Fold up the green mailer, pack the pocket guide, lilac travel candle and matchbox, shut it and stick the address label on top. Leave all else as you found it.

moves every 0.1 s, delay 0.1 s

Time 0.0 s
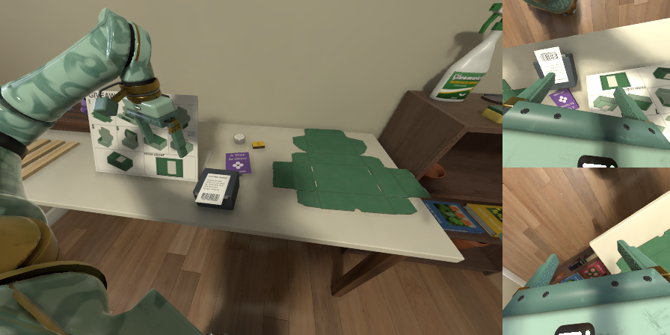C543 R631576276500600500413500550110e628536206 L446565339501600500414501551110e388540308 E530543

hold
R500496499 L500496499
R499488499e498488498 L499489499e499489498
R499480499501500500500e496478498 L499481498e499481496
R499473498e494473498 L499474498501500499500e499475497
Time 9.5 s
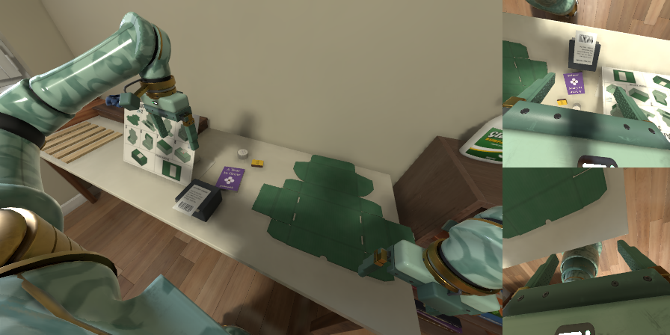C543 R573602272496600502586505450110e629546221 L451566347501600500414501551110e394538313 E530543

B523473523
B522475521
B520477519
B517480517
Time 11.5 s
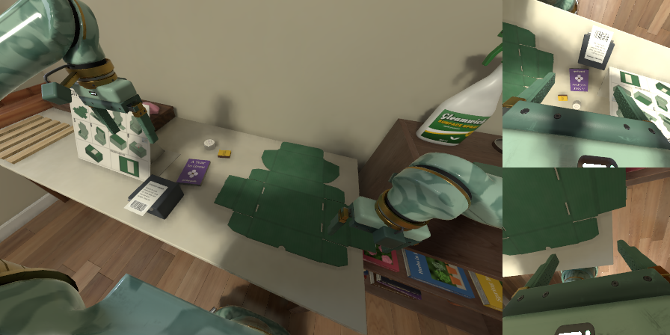C549 R560600291495600501596505474110e625544253 L422564332501600500404501527110e374536284 E515549

hold
hold
hold
hold
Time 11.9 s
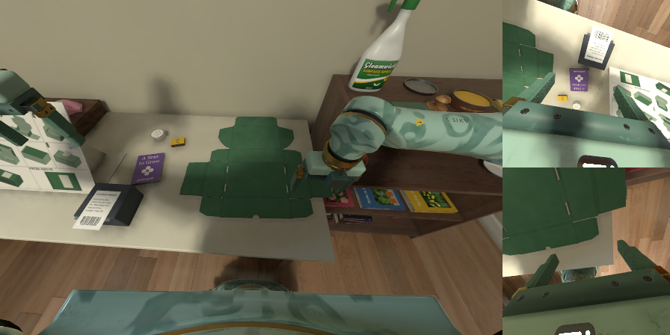C554 R543599305495600500600505499110e616542285 L400562310501600501400501502110e365534253 E501554

hold
hold
hold
R498504502500500500497 L513507499500516500500
R497509505500500500496 L525515498500532500500
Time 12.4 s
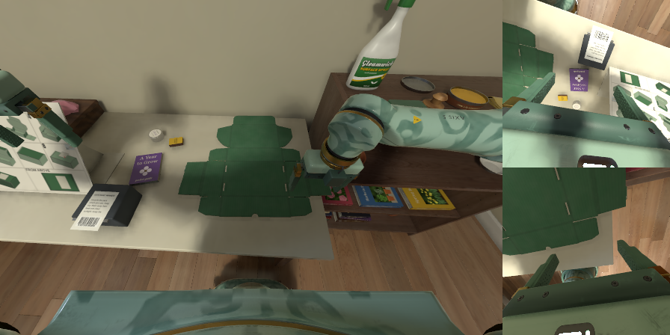C555 R542599305495600500600505500110e615542286 L399562309501600501400501504110e365534251 E500554

R497512505 L529518499501538500500
R498512504 L529518499501539499500
R499511502 L529517498500539499500
R499511501 L529517498500539499500
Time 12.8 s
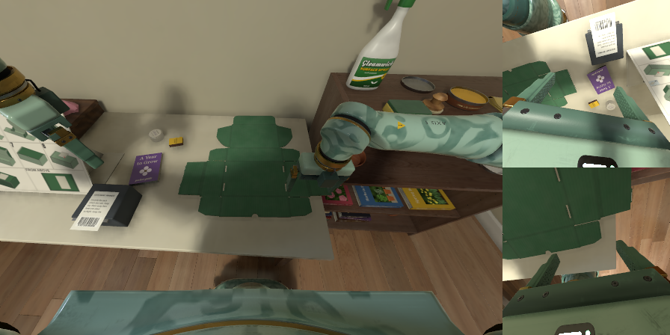C555 R541604307495600499600505500106e613545287 L411570308502600501418501557110e366538256 E500554

R499511501 L530518499501538499500
R499510500 L530518499501538500500
R500509500 L530517499501538500500
R500509500 L530517499500538499500e513523520
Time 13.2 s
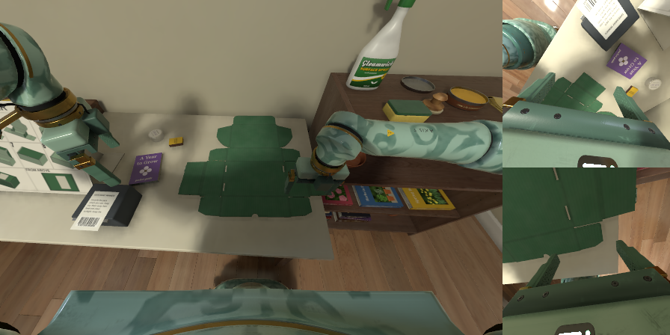C555 R540608308495600499600505500106e613548288 L424578308502600500463501593110e369544263 E500554

R500509500 L530517499500538499500e515525520
R500508499 L529517500501538499497e517522519
R500508499 L529517500502539499500e516519517
R500508499 L528517499502538500500e516516516
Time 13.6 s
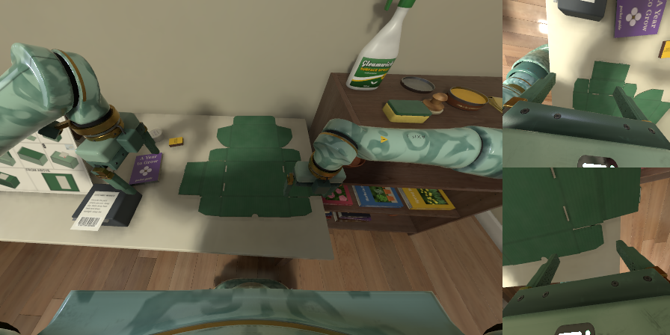C555 R540613308495600499600505500106e612550287 L436586308503600499520500598107e376553272 E500554

R500508499 L529518499502538500500e519520517
R500508499 L530517499502538499500e521521516
R500508499 L530518499501538499500e522521514
R500507500 L530519499501538499500e524522512
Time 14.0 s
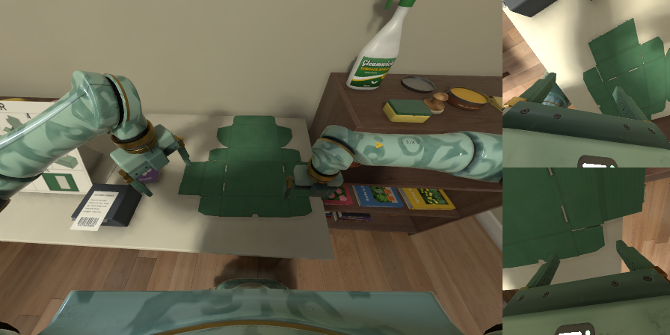C555 R540616307495600499600505500106e612552287 L449593308503600500571498571107e384561279 E500554

R501508500 L529519499502538499500e523521510
R501509499 L528520499502537499500e523521508
R501509499 L526525498502533500500e522522504
R500509499 L522530498501528500500e521528497
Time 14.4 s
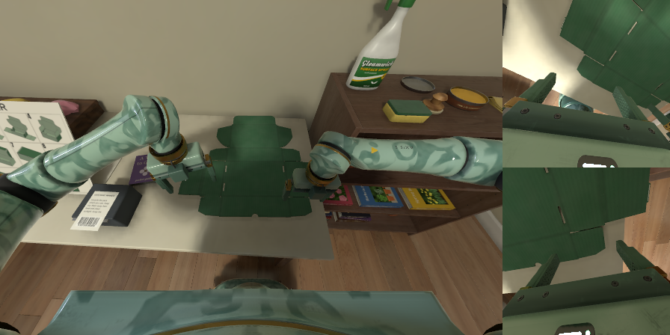C555 R541620307495600499600505500106e612554287 L461603308504600499597497522107e394571284 E500554

R499508499 L515536498501518499500
R499508500 L508541499501509499500
R500507500 L502541500
R500506500 L499537500
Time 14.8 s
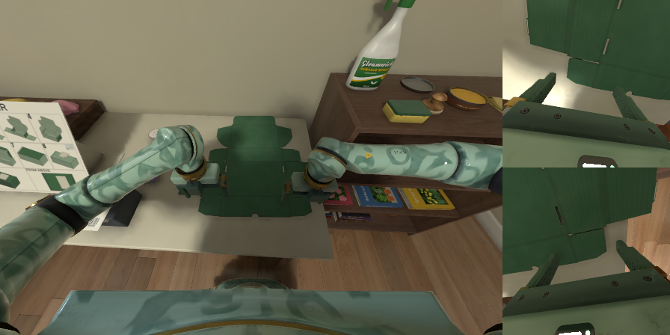C555 R540624308495600499600505500106e611556287 L467619308504600499600496498107e403584280 E500554

R500504500 L499522500
L499508500
hold
hold
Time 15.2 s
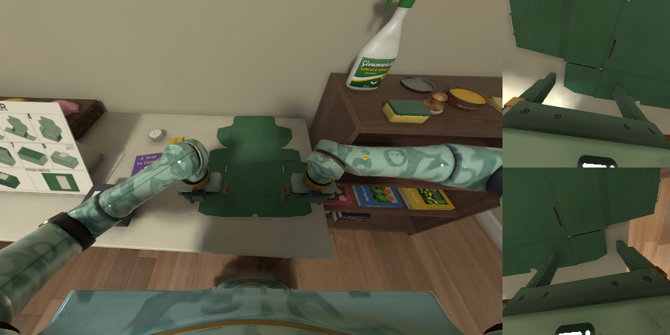C555 R540626308495600499600505500106e611557287 L467627308504600499600496498107e405592273 E500554

hold
hold
Le497497503
Le490485511
Le484473517
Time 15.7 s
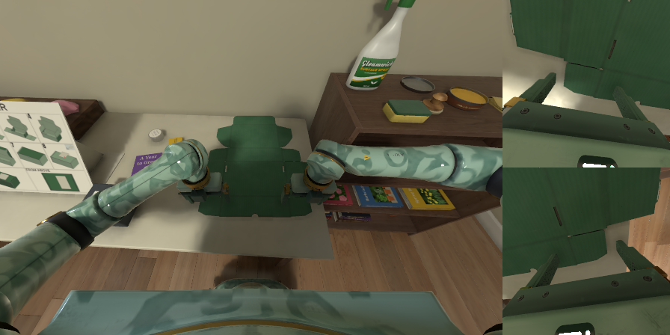C555 R540625308495600499600505500106e611557287 L467627308504600500600496499107e404591274 E500554

Le484468519
Le486467519
Le489466519
Le491465518
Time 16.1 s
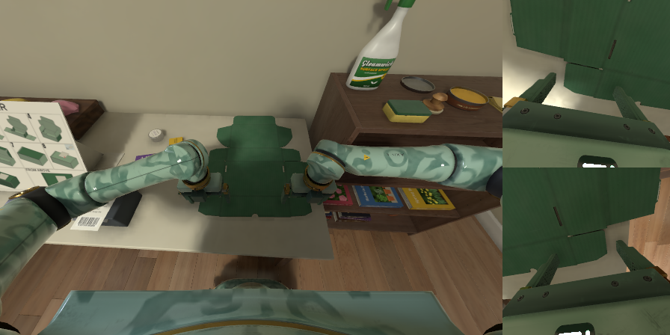C555 R540625308495600499600505500106e611557287 L467627308504600500600496499107e398579281 E500554

Le494465517
Le497465516
Le500465516
Le501473512
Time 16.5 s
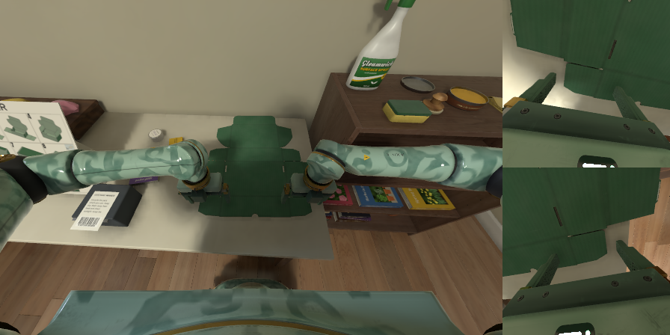C555 R540625308495600499600505500106e611557287 L467627308504600500600496499107e396564289 E500554

hold
hold
hold
hold
R497509500501501500500 L501509500
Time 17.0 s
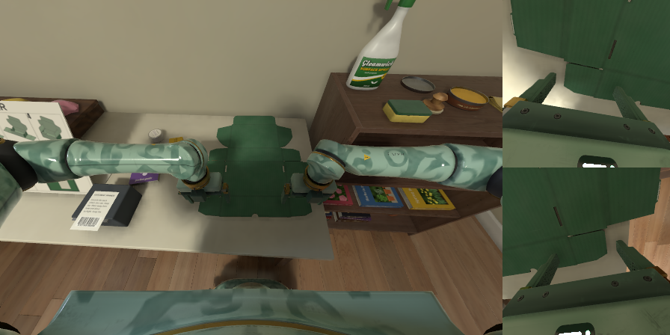C555 R540625308495600499600505500106e611557287 L467627308504600500600496499107e396557292 E500554

R493517500 L503518500
R493516500 L504518500
R495510499500500501500 L504511500
R494505499 L505504499
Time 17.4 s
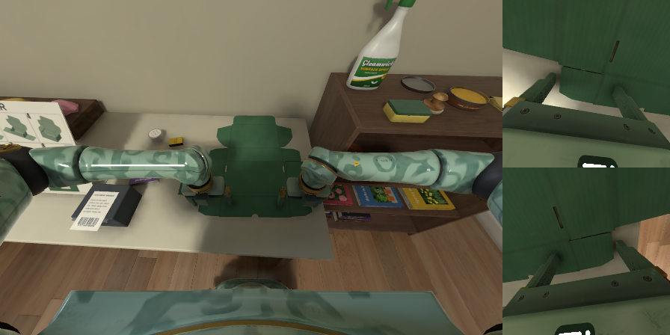C555 R538631308495600500600505499106e609560287 L468633308504600499600496499107e398561292 E500554

R491504499 L508503499
R490503499 L509502499500500498497
R491501499 L508501499500500497500
R493498499500500504500 L505497499500500496500
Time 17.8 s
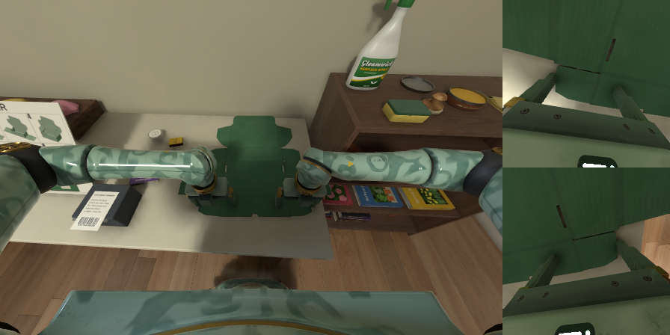C554 R537631308497600500600503499108e606561289 L470633308502600500600498499107e400561293 E500554

R493493500500500505500 L504493499500500495500
R494488500500500507500 L505488499500501494500
R495485500500500507500 L506485499500500493500
R494485500500500507500 L507484500500500493500
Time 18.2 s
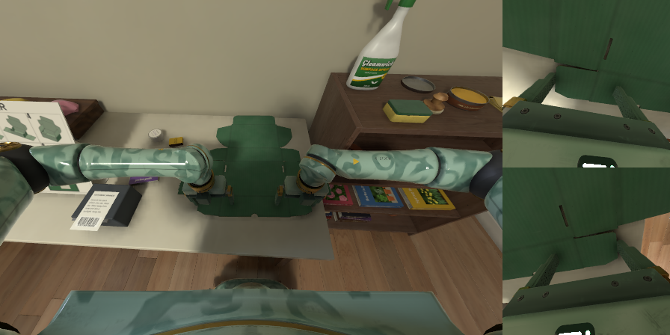C555 R536628308493600500600507499108e608560288 L470630308506600500600494498108e398560292 E500554

R494486500500500507500 L506486500500500494500
R501492501500499504500 L500491500500500496500
R508501501500499499500 L494500499500500500500
R510514501500500496500 L492513499500500504500
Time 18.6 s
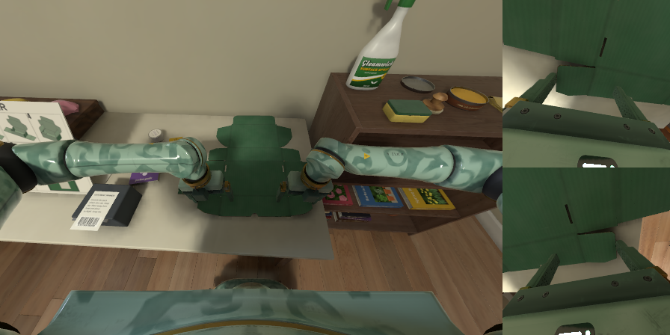C555 R537624308489599500599511499106e611558286 L470626309511599500599489499106e395558291 E500554

R506523501500500495500 L494523500500500506500
R500519500500500496500 L500518500500500504500
R495508500 L504508499
R492504499 L507502499
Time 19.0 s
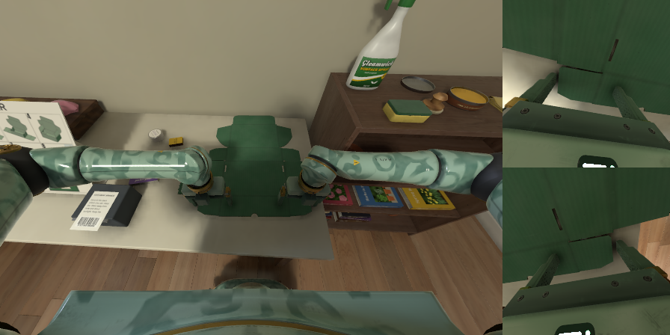C555 R538631309496600500600504499107e609560287 L468633308504600499600496499106e398561292 E500554

R489502499 L509501499
R491498499500500504500 L506497500500500497500
R495493499500500506500 L503492501500500495500
R496486499501500508500 L503486500500500492500
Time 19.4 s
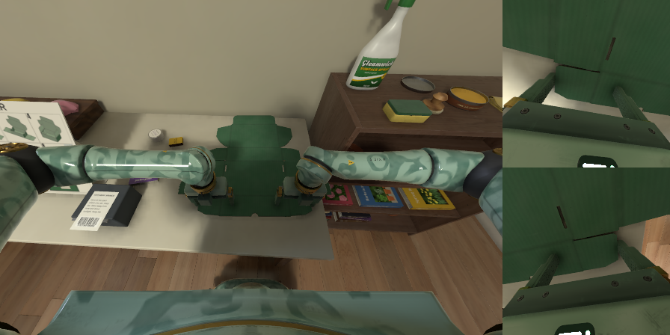C555 R536631308496600500600504499108e606561289 L470632308504600499600496499107e399561293 E500554

R496481499501500510500 L504481499500500490500
R494478500500500512500 L507478499500500489500
R491475500500500513500 L510474500500500488500
R487473500500499513500 L513472500500500487500
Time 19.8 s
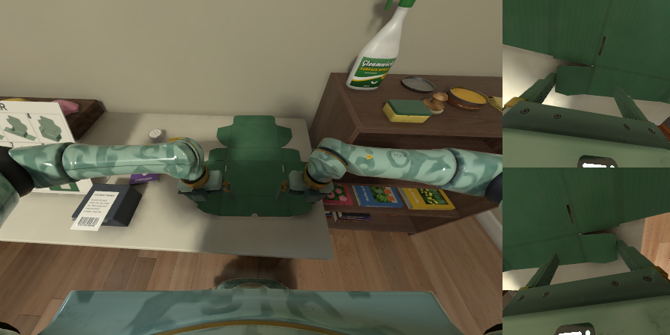C555 R535623308482598500598518499107e612559285 L471624308517599499599483499107e394559290 E500554

R484474500500499513488 L516475499500500487488
R481478500500500512500e504497497 L519478498500501488500
R481484500500500511474 L521483498500500489472
R482494500501500509500 L519494499500500491500
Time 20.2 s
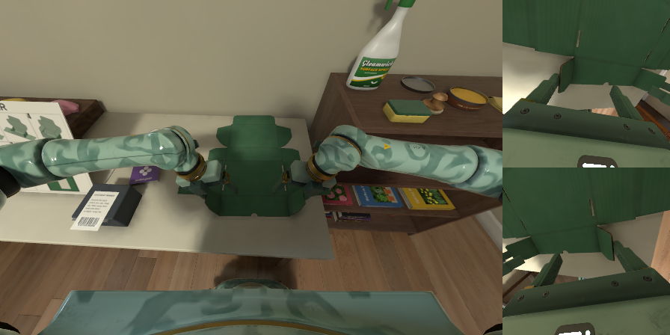C555 R529613309466594500594534499081e615558282 L478614308533594499594467498080e391557288 E500554

R483505499501500508480 L515506499500500492480
R485513499500500507500 L513513500500500493500
R488516499500500506489 L511517499500500495490
R489519499500500505500 L510520499500500495500
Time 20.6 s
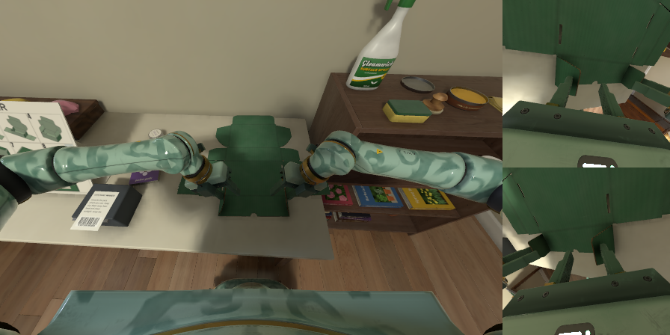C555 R522616308456590500590544499040e614562282 L485618308543590499590457499040e392561287 E500554

R490520500500500504500 L508520498500500495500
R491518499500500504500 L507520499500500496500
R494515499 L506517500500500497500
R496513499 L505514500
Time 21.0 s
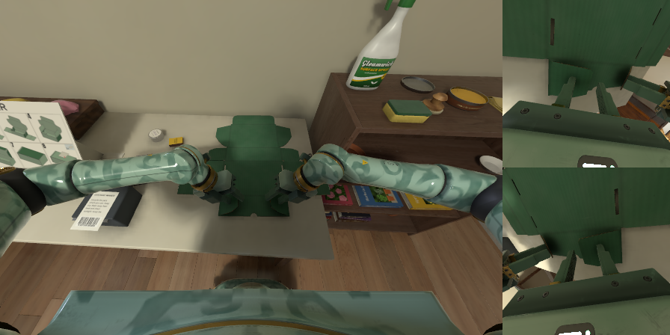C555 R519623308451587500587549499040e612568280 L488625308548588499588452499040e394568285 E500554

R497511500500500501500 L503510500
R498507500 L501507500
R498507499 L500508500
R493507497 L496508497
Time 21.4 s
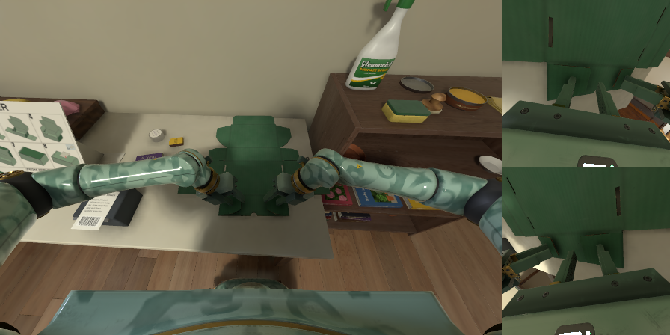C554 R518627309450587501587550500039e611570281 L489629309549587499587451498039e395571285 E500554

R488507494 L491507494
R484507491 L486507492
R482507490 L484506491
R483506490 L485506492
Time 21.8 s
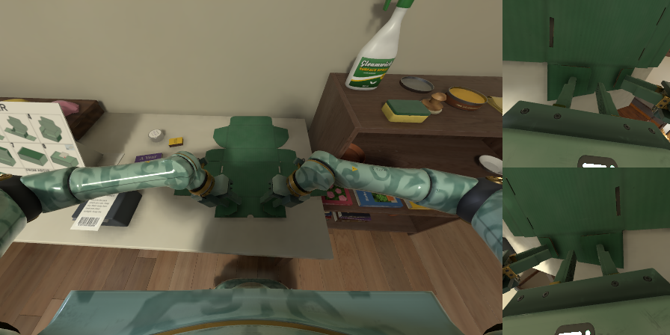C554 R514627307451587501587549500039e608571282 L485629307550587499587450498038e392570283 E500554

R484506490 L486506492
R483506490 L486506491
R484507490 L487506491
R488507492 L491506494
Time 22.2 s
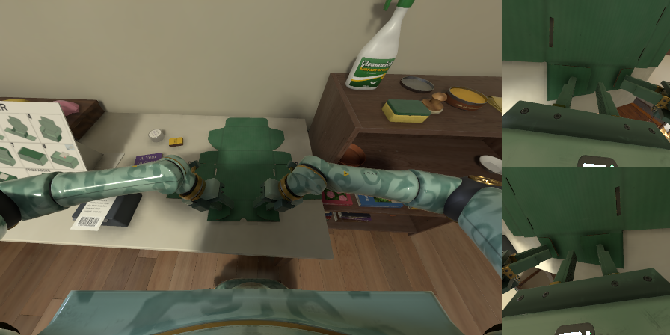C554 R508627304451587501587549500039e604574284 L479629303550587499587450498038e386569278 E500554

R494504495499500501500 L496504497
R499493496499500499500 L496491498499500503500
R502479496499500495505 L493476498499500507506
R505460499499500492500e495470520 L494461499500499510500
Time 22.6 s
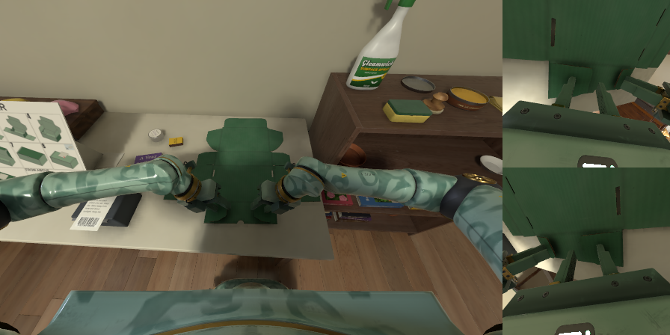C555 R507624302453588501588547499040e603574284 L477626302547588499588453498040e385567277 E500554

R508453505499500489513 L494456502500500512516
R512465522500500488500 L490467519500500512500
R515481539500500487514 L485481538500500512513
R518493549499500488500 L483493550500500512500
